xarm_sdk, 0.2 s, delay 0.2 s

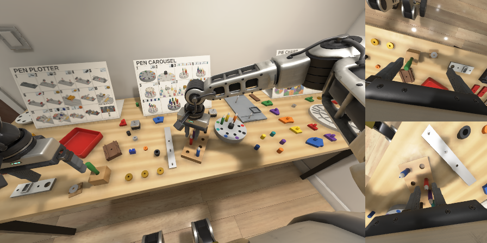R 425 -122 863, 0 0 -100, 59 81 0, 29. L 331 297 922, 0 0 -100, 0 100 0, 110. Base. Head -12 45. Camera 120 -17 1268, 69 -15 -71, -21 -98 0
right.set_servo_cartesian([425.3, -121.6, 863.2, 179.7, 0.0, 144.1])
right.set_gripper_position(227)
left.set_servo_cartesian([330.6, 296.9, 921.9, -180.0, 0.0, -179.9])
left.set_gripper_position(850)
base.move(0.0, 0.0, 0.0)
head.move(-12.0, 45.1)

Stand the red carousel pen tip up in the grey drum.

right.set_servo_cartesian([425.2, -121.4, 836.1, 179.6, 0.1, 144.1])
base.move(-0.2, 0.0, 0.0)
